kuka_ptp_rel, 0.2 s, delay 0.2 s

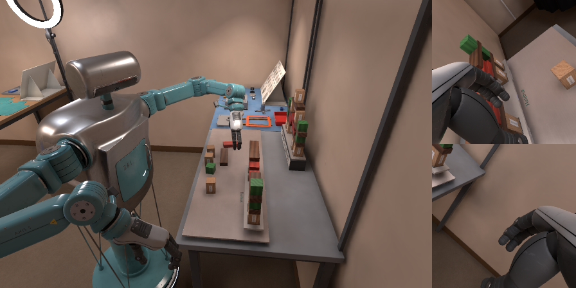R joints 113 90 -87 125 83 -68 25, 454 -370 203, 1 0 -100, 98 21 1, 53, tips 15 13 124, 21 81 125, 4 81 125. L joints 105 63 -86 102 112 -65 -33, 509 235 184, 1 0 -100, -35 94 -1, 54, tips 15 -12 125, 21 -81 125, 4 -81 125. Torso joints 230. Base. Camera 698 -674 729, -25 82 -51, 96 28 -3

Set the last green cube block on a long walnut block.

R: PTP_REL {A1 0.24, A2 0.03, A3 0.22, A4 0.06, A5 0.21, A6 -0.30, A7 -0.01}
L: PTP_REL {A1 -0.52, A2 -1.78, A3 -0.95, A4 -2.49, A5 4.58, A6 -6.16, A7 -13.06}
L: GRIP(54.6)
SET_torso({t1 -1.5})
